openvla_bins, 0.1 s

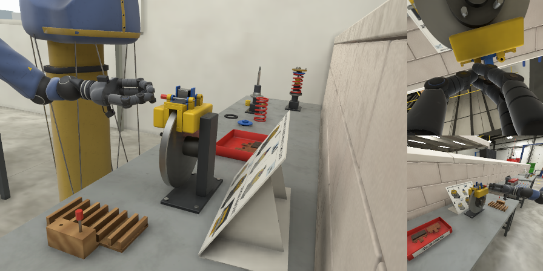R -157 -114 846, 96 12 -25, 28 -56 78, 0, tips 0 -6 174, 15 4 175, -15 4 176. Base. Camera 463, 6 -95 -31

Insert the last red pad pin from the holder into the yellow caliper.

118 138 118 137 124 142 33 128 123 129 128 132 129 128 133 129 128 128 128
